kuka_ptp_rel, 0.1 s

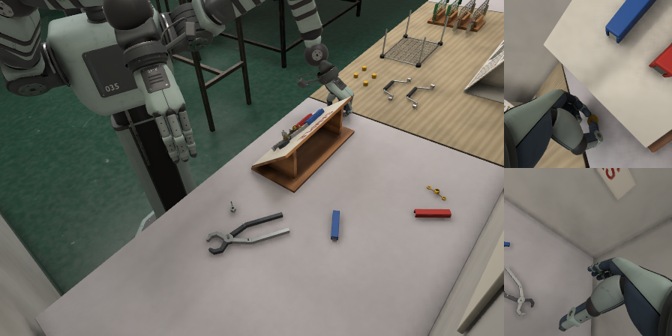R joints 143 -14 57 62 64 -30 -11, 550 72 331, 0 0 -100, 100 0 0, 81, tips 13 -10 103, 18 89 104, 3 89 105, -11 90 102. L joints 142 47 -67 112 -44 17 -41, 266 581 6, -1 -1 -100, -87 -50 1, 6, tips 15 -25 91, 15 -50 92, 5 -36 58, -8 -34 52. Torso joints 730. Base. Camera 1021 40 675, -69 21 -69, 38 92 -11

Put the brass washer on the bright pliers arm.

L: PTP_REL {A1 0.92, A2 -1.81, A3 -1.58, A4 0.76, A5 -0.71, A6 -1.09, A7 0.58}
L: GRIP(0.0)
L: SET_middle({middle_x 0.0, middle_y 0.0, middle_z -0.9})
